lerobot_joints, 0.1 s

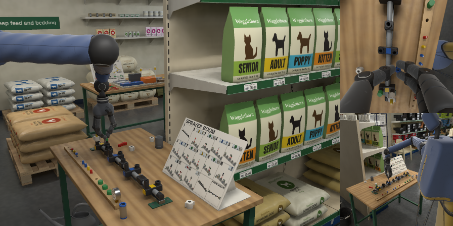R joints 88 88 -105 118 -75 -8 -17, 489 -608 1018, 0 0 -100, -72 69 0, 0, tips 0 -13 177, 15 8 178, -15 11 178. Torso joints 900. Base. Camera -947 -1317 1584, 93 23 -28, 24 -97 -1
{"j1.pos": 88.2, "j2.pos": 88.1, "j3.pos": -105.1, "j4.pos": 118.4, "j5.pos": -75.0, "j6.pos": -8.2, "j7.pos": -17.2, "grip.pos": 0, "thumb_x.pos": 0.0, "thumb_y.pos": -13.2, "thumb_z.pos": 176.8, "index_x.pos": 15.2, "index_y.pos": 8.1, "index_z.pos": 178.0, "middle_x.pos": -15.2, "middle_y.pos": 10.9, "middle_z.pos": 178.5, "t1.pos": 900.3, "forward.pos": 0.0, "left.pos": 0.0, "turn_left.pos": 0.0}

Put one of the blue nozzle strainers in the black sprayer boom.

{"j1.pos": 88.1, "j2.pos": 90.2, "j3.pos": -104.4, "j4.pos": 117.4, "j5.pos": -75.6, "j6.pos": -7.8, "j7.pos": -20.0, "grip.pos": 0, "thumb_x.pos": 0.0, "thumb_y.pos": -8.6, "thumb_z.pos": 174.6, "index_x.pos": 15.2, "index_y.pos": 4.9, "index_z.pos": 176.8, "middle_x.pos": -15.2, "middle_y.pos": 6.8, "middle_z.pos": 177.3, "t1.pos": 893.5, "forward.pos": 0.0, "left.pos": 0.1, "turn_left.pos": 0.0}
